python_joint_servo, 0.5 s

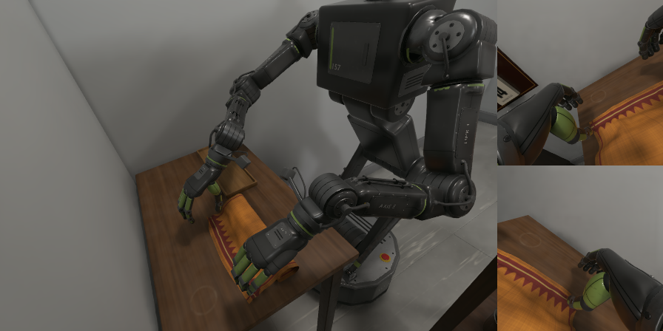R joints 62 9 -75 71 22 -62 65, 623 33 81, 15 9 -98, 98 8 16, 62, tips 15 8 124, 21 85 125, 4 85 125, -13 85 122, -28 87 109. L joints 19 24 -9 101 21 -60 17, 581 252 90, 30 -13 -95, -95 -2 -30, 52, tips 15 -13 125, 21 -80 125, 4 -80 126, -13 -81 122, -28 -83 109. Torso joints 451. Base. Camera 652 504 549, -29 -75 -60, -88 45 -14
right.servo_j([1.081, 0.156, -1.306, 1.246, 0.383, -1.081, 1.141])
right.gripper.move(0.062)
right.move_thumb(0.015, 0.008, 0.124)
right.move_index(0.021, 0.085, 0.125)
right.move_middle(0.004, 0.085, 0.125)
right.move_ring(-0.013, 0.085, 0.122)
right.move_little(-0.028, 0.087, 0.109)
left.servo_j([0.324, 0.419, -0.160, 1.756, 0.369, -1.039, 0.297])
left.gripper.move(0.052)
left.move_thumb(0.015, -0.013, 0.125)
left.move_index(0.021, -0.080, 0.125)
left.move_middle(0.004, -0.080, 0.126)
left.move_ring(-0.013, -0.081, 0.122)
left.move_little(-0.028, -0.083, 0.109)
torso.move(0.451)
base.move(0.000, 0.000, 0.000)

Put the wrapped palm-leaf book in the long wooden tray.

right.servo_j([1.092, 0.110, -1.325, 1.312, 0.377, -1.253, 1.182])
right.move_middle(0.004, 0.086, 0.125)
right.move_ring(-0.013, 0.086, 0.122)
left.servo_j([0.060, 0.423, -0.122, 2.079, 0.183, -1.026, 0.370])
left.move_thumb(0.015, -0.013, 0.124)
